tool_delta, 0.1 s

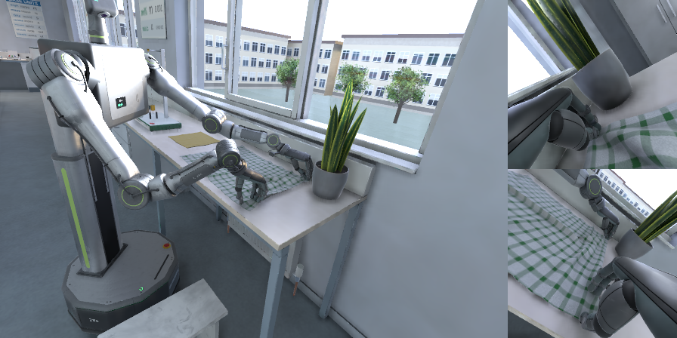R 18 501 828, 1 100 1, 76 -2 65, 42, tips 18 26 148, 25 86 149, 5 86 149, -15 86 144, -33 88 130. L 308 513 1093, 41 89 -19, -81 45 38, 0, tips 19 -57 146, 27 -64 150, 6 -58 149, -15 -57 145, -33 -60 130. Camera 1380, 4 41 91, 100 -9 0

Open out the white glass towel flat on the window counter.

R492505505500500500499t500500501i500499500m500500500r500501500l500500500 L500502502500500500500t504468482i496522490m500510495r500500500l500500500
